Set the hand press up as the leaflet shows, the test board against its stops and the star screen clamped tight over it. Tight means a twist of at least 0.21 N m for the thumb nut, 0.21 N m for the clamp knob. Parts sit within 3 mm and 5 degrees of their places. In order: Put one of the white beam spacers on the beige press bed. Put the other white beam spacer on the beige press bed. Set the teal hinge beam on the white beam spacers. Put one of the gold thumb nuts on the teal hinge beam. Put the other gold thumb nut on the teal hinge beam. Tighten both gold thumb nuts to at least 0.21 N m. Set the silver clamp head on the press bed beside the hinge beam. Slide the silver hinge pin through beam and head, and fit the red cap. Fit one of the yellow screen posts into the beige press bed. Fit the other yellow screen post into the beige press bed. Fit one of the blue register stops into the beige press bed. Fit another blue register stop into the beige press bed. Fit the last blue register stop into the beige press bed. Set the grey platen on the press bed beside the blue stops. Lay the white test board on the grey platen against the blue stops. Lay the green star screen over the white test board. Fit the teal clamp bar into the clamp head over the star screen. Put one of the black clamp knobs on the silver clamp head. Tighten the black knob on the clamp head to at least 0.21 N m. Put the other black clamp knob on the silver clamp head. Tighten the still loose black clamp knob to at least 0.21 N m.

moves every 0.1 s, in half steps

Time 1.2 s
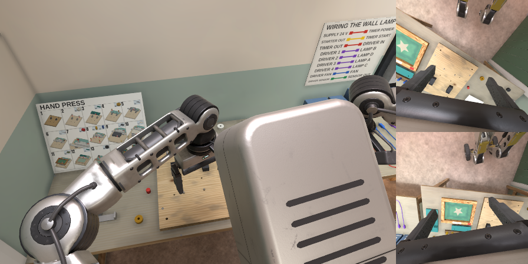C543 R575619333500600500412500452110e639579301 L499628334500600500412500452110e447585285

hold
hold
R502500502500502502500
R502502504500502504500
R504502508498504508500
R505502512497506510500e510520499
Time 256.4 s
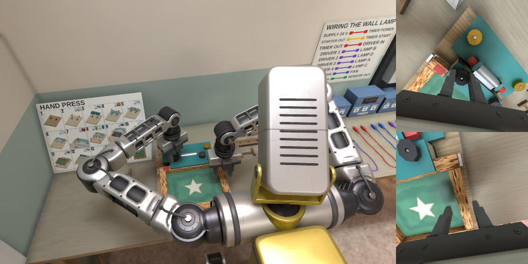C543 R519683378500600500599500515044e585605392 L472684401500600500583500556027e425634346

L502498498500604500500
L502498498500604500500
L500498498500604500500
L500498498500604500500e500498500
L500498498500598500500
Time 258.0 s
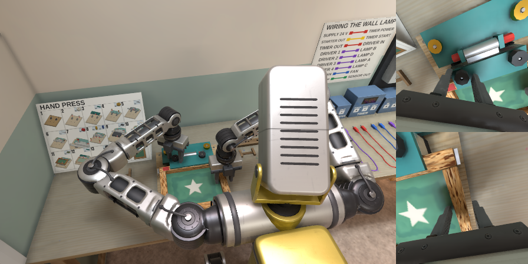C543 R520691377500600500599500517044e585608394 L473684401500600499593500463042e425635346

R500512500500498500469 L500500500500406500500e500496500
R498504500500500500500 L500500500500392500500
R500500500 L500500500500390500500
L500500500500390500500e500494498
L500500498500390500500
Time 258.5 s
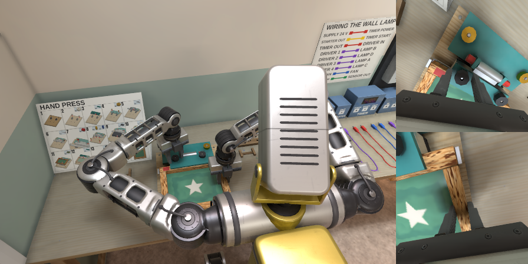C543 R520692377500600500599500517025e584609394 L472684401500600500581500559042e425634346

L500500500500392500500
L500500500500392500500
L500500500500390500500e500490498
L500500500500390500500
R500500498 L500500500500390500500
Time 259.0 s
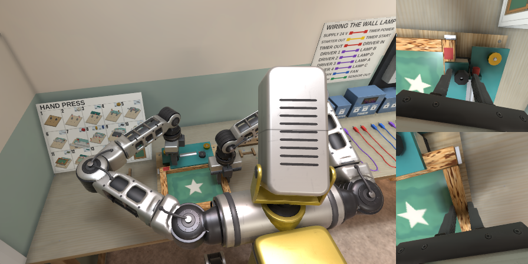C543 R520692377500600500599500517025e584609394 L472684400501600500491500600042e425633346

R500502498 L500500500500390500500
L500500500500392500500
L500500500500392500500e500494500
R498502498 L500500500500390500500
L500500500500390500500
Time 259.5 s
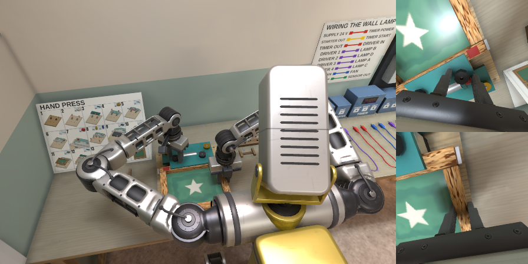C543 R519692377500600500599500517025e584609394 L473684400500600501410499543042e425633346

L500500500500390498500e500494498
L500500500500390498500
L500498500500392500500
L500498498500392500500
L500500500500390500500e500490498
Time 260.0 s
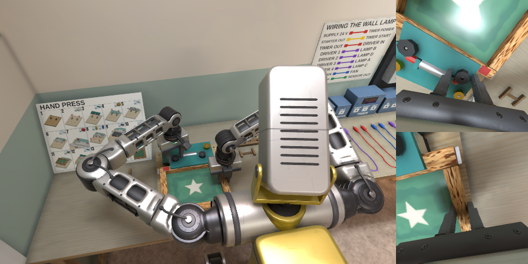C543 R519692377500600500599500517025e584609394 L473684400499600501416500445042e425632346

L498502500500390500500
L500500500500390500500
L500500500500390500500
L500500500500392500500e500496500
L500500500500398500500
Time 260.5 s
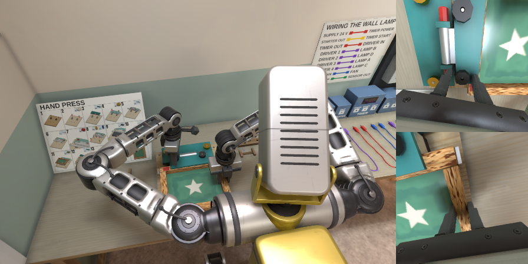C543 R519692377500600500599500517025e584609394 L473684400499600500503500400042e426630346

L500500500500436500500
L500500500500478500500
hold
L500498500500500500474
hold
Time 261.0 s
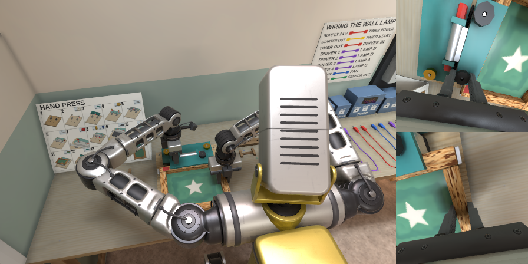C543 R519692377500600500599500517025e584609394 L473684400499600499522499403027e426630346

R500502498
hold
L500500500500508500500
L498500500500544500500
L498500500500582500500e498496496
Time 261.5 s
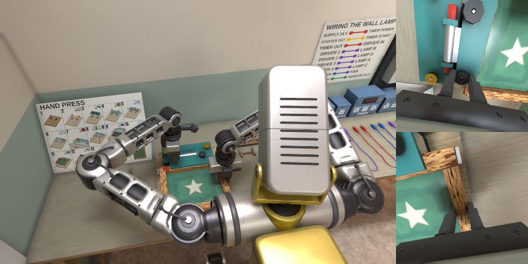C543 R519692377500600500599500517025e584609394 L473684400499600500500500400027e426631346

L498500500500600500500
L498500502500604500500
L498500502500604500500
L498498502500604498500
R500502498 L500498502500606498500e498502498
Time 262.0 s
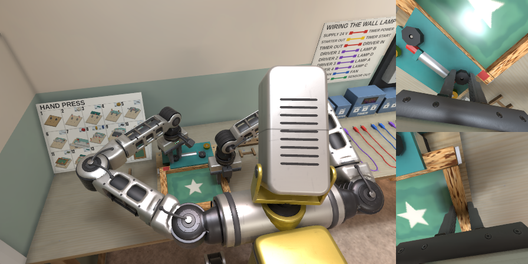C543 R519692377500600500599500517025e584609394 L473684400500600500417500444027e425632346

L500498502500606500500
L500498502500604500500
L500498500500604500500e500502500
L500498500500604500500
L500498500500604500500
